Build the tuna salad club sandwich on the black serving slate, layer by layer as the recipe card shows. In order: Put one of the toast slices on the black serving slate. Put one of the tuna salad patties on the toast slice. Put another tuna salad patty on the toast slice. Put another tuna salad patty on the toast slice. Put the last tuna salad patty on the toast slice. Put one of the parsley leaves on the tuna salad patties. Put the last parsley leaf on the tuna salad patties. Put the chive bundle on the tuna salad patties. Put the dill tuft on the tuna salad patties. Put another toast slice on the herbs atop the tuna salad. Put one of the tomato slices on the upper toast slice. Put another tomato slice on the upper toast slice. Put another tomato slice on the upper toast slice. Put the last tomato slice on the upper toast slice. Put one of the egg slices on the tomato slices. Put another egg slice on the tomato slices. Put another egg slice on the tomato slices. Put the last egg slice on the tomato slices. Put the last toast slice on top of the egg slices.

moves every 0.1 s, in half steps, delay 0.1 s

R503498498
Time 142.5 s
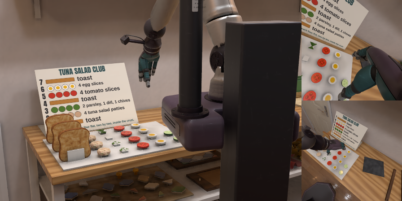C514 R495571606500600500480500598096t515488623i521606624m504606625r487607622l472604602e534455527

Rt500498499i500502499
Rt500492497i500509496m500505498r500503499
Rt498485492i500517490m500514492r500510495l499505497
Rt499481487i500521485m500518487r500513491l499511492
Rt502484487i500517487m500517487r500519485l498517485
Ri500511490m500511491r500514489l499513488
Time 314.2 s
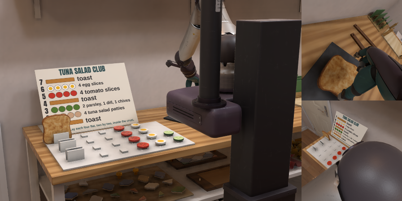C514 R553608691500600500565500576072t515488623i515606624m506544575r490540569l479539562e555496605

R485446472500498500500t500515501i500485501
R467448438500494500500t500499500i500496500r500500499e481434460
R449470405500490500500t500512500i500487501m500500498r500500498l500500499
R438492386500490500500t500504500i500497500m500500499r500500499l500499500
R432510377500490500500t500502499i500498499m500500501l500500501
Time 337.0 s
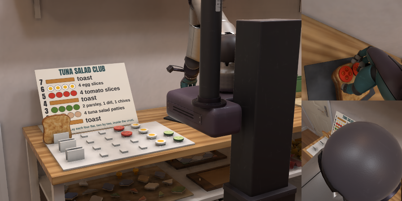C514 R541609689500600500491500600041t515508624i515585626m506543574r490541564l478539558e546490601

R404488404500494500500r500499501l501500501
R398502398500494500500r500499501
R399508395500494500500
R405512394500492500500e468474470
R409516389500492500500e474480476
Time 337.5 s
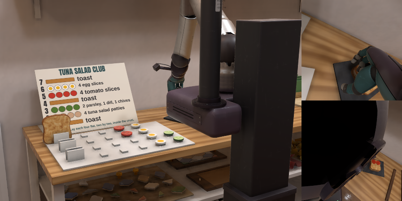C514 R523607672500600500487500599041t515508624i515585626m506543574r490540566l479539559e540483595

R412518390500492500500e470486478
R407518393500492500500e458490477
R402516393498492501500e444494473
R398514389497492499500e436494468
R399510384498492501500e432494462
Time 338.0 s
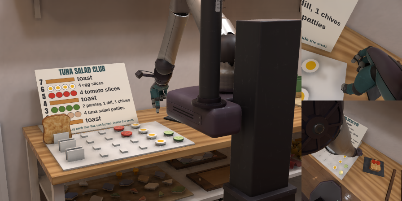C514 R504610651500600501482499598041t515508624i515585626m506543574r490540566l479539559e533480590

R403508383500492500500e433496459
R408510387500494500500e433500459
R410516393500494500500e433510463
R420526406500494500500e439518474
R438532428500494500500e450526486
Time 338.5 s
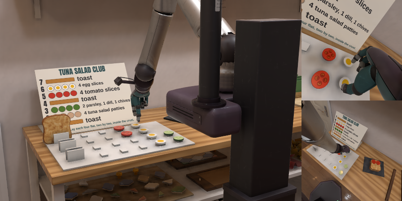C514 R481613625500600500477500597041t515508624i515585626m506543574r490540566l479539559e516480580

R461528451e465524496
R480518475
hold
hold
hold
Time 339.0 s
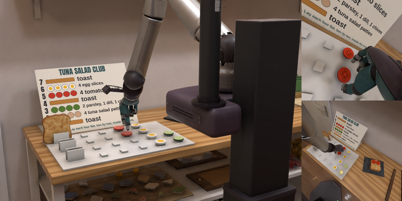C514 R474618618500600500474500597041t515508624i515585626m506543574r490540566l479539559e512483580

hold
hold
R504498500
R505498501
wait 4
R503520501
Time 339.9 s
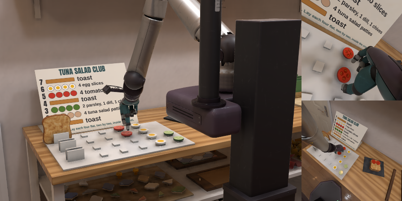C514 R474618618500600500474500597041t515508624i515585626m506543574r490540566l479539559e512483580

R505540501
R507550503
R507546503
R505530501
hold
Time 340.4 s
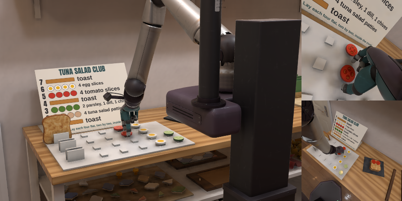C514 R475626618500600500474500597041t515508624i515585626m506543574r490540566l479539559e510490585

hold
hold
hold
Rt500511500i500489500
R503496498
Rt500511500i500489500
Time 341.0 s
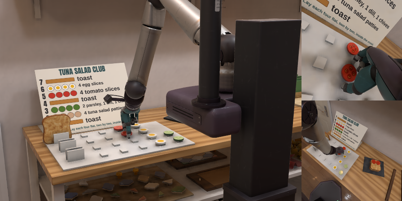C514 R475627619500600500474500597032t515514625i515579626m506543574r490540566l479539559e510491585

Rt500502500i500494500
Ri501496499
Rt500505499i501492498m500500498r500501498l500500498
Rt500511498i501490498m500500497r500500497
Rt501511498m500500497r500500497l501500497
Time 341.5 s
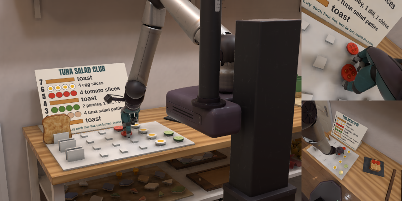C514 R475626618500600500474500597027t515516624i515573625m506543572r490540564l479539558e510490585

R503486501t501513498i501489498m500500497r500500497
R504464502i501488498m500500497r500500497l501501498
R520444518500502500500m500500497r500500497l500500498
R547436542m500500497r500500497l500500498
R574442565500504500500
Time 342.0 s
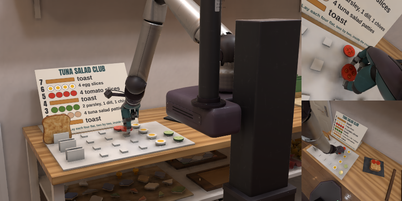C514 R477619621500600500475500597026t515517624i515574625m506543567r490540560l479540554e513484582

R591454580500506500500m500500497r500501497l500501498
R597468584498506501500
R597478586500506500500e573488531
R598486588500506500500m500501498r499501499l500501499e574498537
R601492589500506500500e575504539
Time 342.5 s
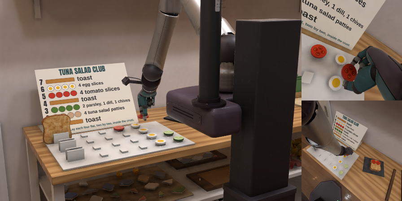C514 R496613638500600500479500598026t515517624i515574625m506544564r490541557l479541552e528479587

R606494590500506500500e577508538
R610492588500506500500m500501499r500502499l500501499e577508535
R608488586500506500500
R603484585500506500500
R601484581500506500500
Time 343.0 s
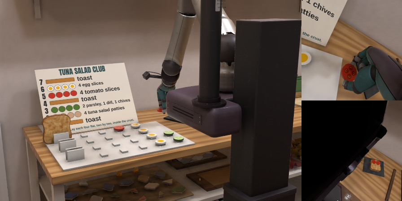C514 R515611655500600500483500598027t515517624i515574625m506545562r490543556l478542551e540480593

R601484581500506500500
R605484581503506501500
R608484582503506501500
R609484583503506501500
R606484586500506500500
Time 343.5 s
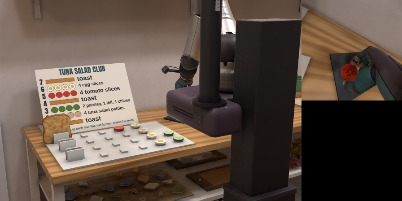C514 R536608672500600500487500599027t515517624i515574625m506545562r490543556l478542551e554482597

R601486586500506500500
R599490585500506500500
R586500572
R568512555502504499500
R544516534
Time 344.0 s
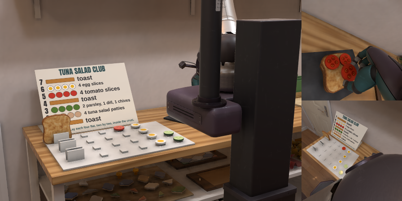C514 R556607689500600500490500600027t515517624i515574625m506545562r490543556l478542551e563489601

hold
hold
R502498499
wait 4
R498498497
hold
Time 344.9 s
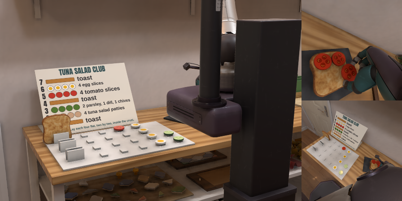C514 R560609692500600500491500600027t515517624i515573625m506545562r490543556l478542551e565493603

hold
hold
hold
R499512498498500501500
R499524498
R499532498
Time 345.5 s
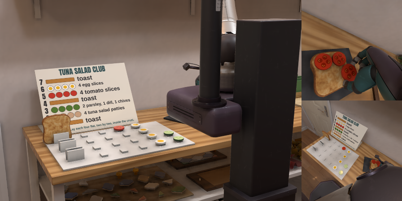C514 R560610692500600500491500600027t515517624i515573625m506545562r490543556l478542551e565493604

R499528498
R499518498
hold
hold
hold
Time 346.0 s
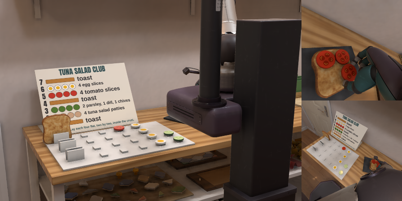C514 R560614692500600499491501600027t515517624i515573625m506545562r490543556l478542551e566497605

hold
R500498496t500506499i501494499
R501496495503502501500t501500500i500499500
Rt500498500i500502500
Rt500496500i500504500
R501498497500500500500t500494500i500507500m500499503r500499502l500499501
Rt500496500i500506500m500499506r500500504l501498505
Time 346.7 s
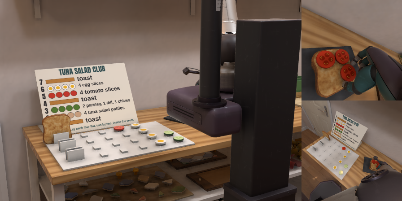C514 R560614692500600501492499600032t515514624i515577625m506545562r490543556l478542551e567497605

Rt500499500r500499504l500499503
Rm500500506r500497504l501499505
R498484497t499497500i500504500m500500506r500497504l500500503
R496460493m500499505r500499505l500500502
R474442481500496500500t500498500l500500502
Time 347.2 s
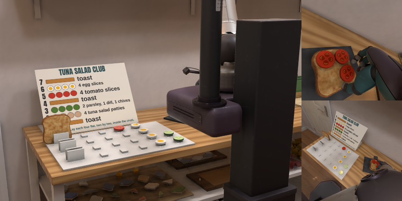C514 R560613692500600500492500600039t515510624i515584625m506544572r490540563l478540557e567497605

R438444463500492500500r500500502
R406462445500488500500r500500501
R385484434500488500500l501499501
R379498428499486498500
R377506425499486498500
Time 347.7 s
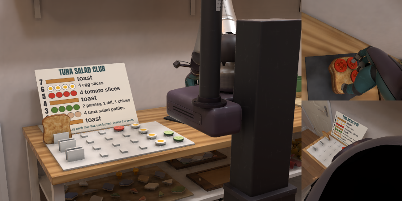C514 R545605683500600500486499599041t515509624i515585625m506543574r490540566l479540559e560487600

R377510425500486500500
R378512422498486501500
R378512422498486501500
R378512422500484500500
R379512424500484500500e432496480
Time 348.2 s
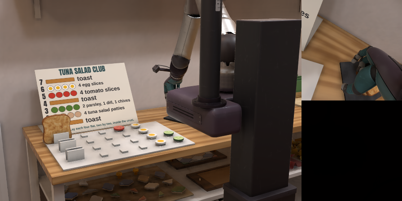C514 R519607668500600500476500597041t515509624i515585625m506543574r490540566l479539559e546482596

R382512429500486500500e432500480
R383512431500486500500e427502476
R379510428500486500500e417504471
R377510425500484500500e410504463
R377508420500484500500e408504456
